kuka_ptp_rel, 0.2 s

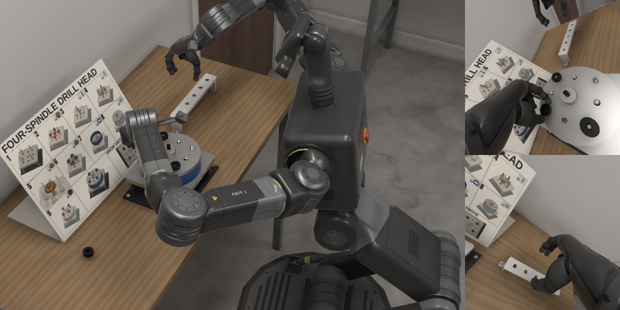R joints 126 51 -91 122 -102 94 -97, 472 -199 182, 0 1 -100, 97 -25 0, 59, tips 15 10 124, 24 84 125, 6 84 125, -10 40 66, -22 39 60. L joints 121 47 -100 108 104 -54 2, 495 99 130, 0 0 -100, -53 85 0, 4, tips -1 -33 124, 31 -60 126, 7 -44 75, -10 -41 67, -21 -40 60. Torso joints 179. Camera -45 1357 1391, 17 -71 -68, -97 -23 0

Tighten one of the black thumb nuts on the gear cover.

R: PTP_REL {A1 0.02, A2 0.02, A3 0.02, A4 0.05, A5 0.02, A6 0.02, A7 0.02}
R: GRIP(59.2)
L: PTP_REL {A1 0.03, A2 0.02, A3 0.01, A4 0.06, A5 -0.02, A6 0.00, A7 0.04}
L: GRIP(11.9)
L: SET_thumb({thumb_x 6.0, thumb_y 5.3, thumb_z 0.1})
L: SET_index({index_x -6.0, index_y -5.1, index_z 0.1})
